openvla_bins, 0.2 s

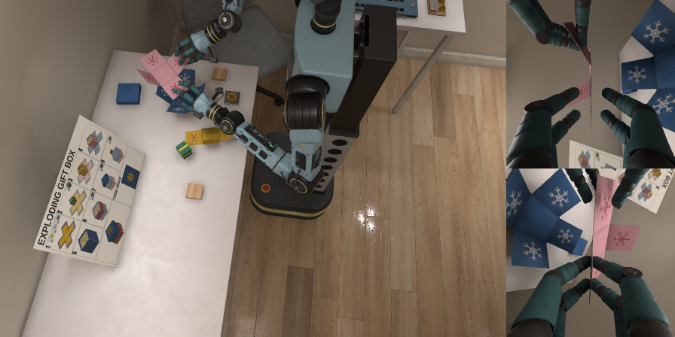R -256 -390 1336, -82 43 38, -40 5 -91, 0, tips 19 -4 131, 19 6 130, -19 4 131, -19 -6 130. L -253 -268 1315, -83 -52 21, 1 37 93, 30, tips 18 23 131, 19 -23 132, -19 -23 131, -19 23 131. Base. Camera 2118, 2 -37 -93

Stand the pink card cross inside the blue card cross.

128 128 128 128 128 128 0 128 128 128 128 128 128 128 128 128 128 128 128 124 125 129 129 128 128 69 128 128 128 128 128 128 128 128 128 128 128 128 128 128 128
